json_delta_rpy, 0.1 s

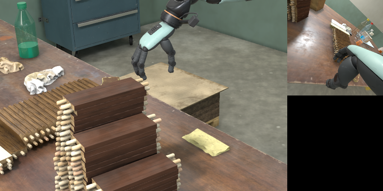R 338 -274 115, -5 4 -100, 83 -55 -6, 67, tips 15 6 124, 24 87 125, 5 87 125, -14 88 121, -37 87 110. Base. Camera 1311 494 638, -69 -58 -43, -63 78 -4

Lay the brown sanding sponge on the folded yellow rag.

{"arm": {"position": {"x": -4.5, "y": -22.7, "z": -1.9}, "rotation": {"roll": -0.4, "pitch": -0.4, "yaw": -2.0}, "grip": 0.70}}
